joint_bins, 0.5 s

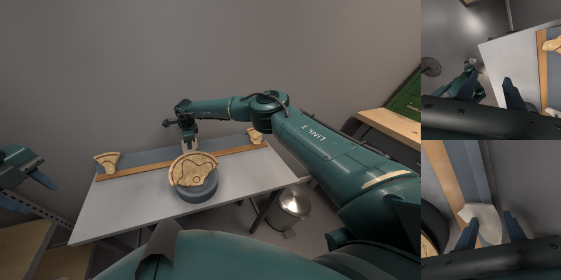R joints 88 5 -111 50 -86 65 -43, 619 -50 64, 19 0 -98, 98 0 19, 47. L joints -35 110 37 121 -76 81 -78, 366 330 212, 0 -1 -100, 87 -49 0, 47. Torso joints 447. Base. Head -15 42. Camera 110 -22 532, 72 -19 -67, -26 -97 0

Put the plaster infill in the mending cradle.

127 127 128 126 128 129 127 0 128 129 128 127 128 128 128 108 128 128 128 128 128 128
